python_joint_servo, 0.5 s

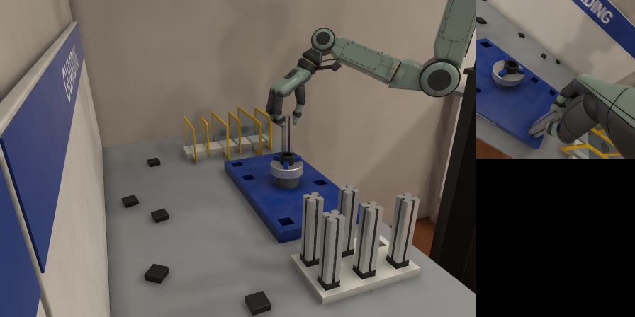R joints 38 0 111 25 -83 -40, 496 -195 154, 1 0 -100, 99 10 1, 24, tips 19 35 148, 27 77 150, 5 78 150, -16 72 145. Torso joints 835. Base. Camera 900 873 532, -20 -89 -41, -97 23 -4
arm.servo_j([0.661, 0.006, 1.939, 0.442, -1.450, -0.705])
arm.gripper.move(0.024)
arm.move_thumb(0.019, 0.035, 0.148)
arm.move_index(0.027, 0.077, 0.150)
arm.move_middle(0.005, 0.078, 0.150)
arm.move_ring(-0.016, 0.072, 0.145)
torso.move(0.835)
base.move(0.000, 0.000, 0.000)

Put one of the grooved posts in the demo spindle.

arm.servo_j([0.660, 0.001, 1.927, 0.442, -1.435, -0.709])
arm.gripper.move(0.009)
arm.move_thumb(0.021, 0.062, 0.139)
arm.move_index(0.027, 0.060, 0.145)
arm.move_middle(0.005, 0.068, 0.146)
arm.move_ring(-0.016, 0.072, 0.146)
